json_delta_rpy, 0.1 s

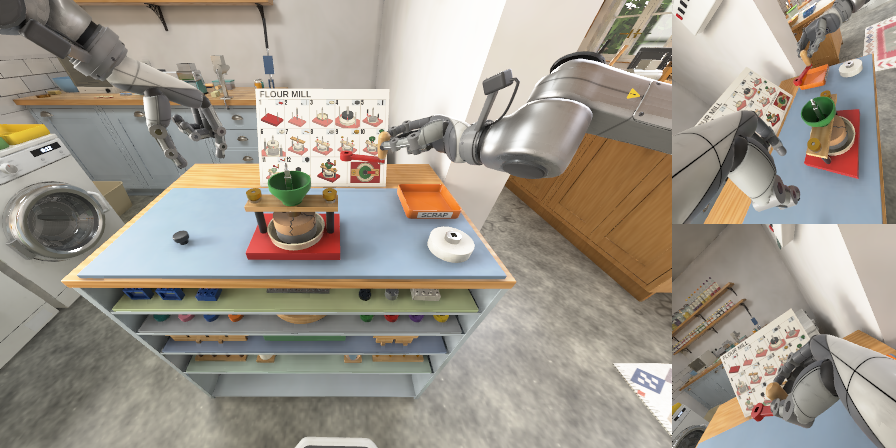R 597 -99 224, 29 89 -34, 95 -31 0, 16, tips 15 31 134, 26 65 135, 7 63 135, -11 47 60. L 526 251 223, 0 0 -100, -71 71 0, 31, tips 13 -18 134, 16 -83 136, 7 -47 80, -11 -44 71. Camera 140 1 382, 77 1 -63, 2 -100 0

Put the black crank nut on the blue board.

{"right": {"position": {"x": 4.6, "y": -3.5, "z": -9.8}, "rotation": {"roll": 0.0, "pitch": 0.0, "yaw": -3.0}, "grip": 0.01}, "left": {"grip": 0.29}}
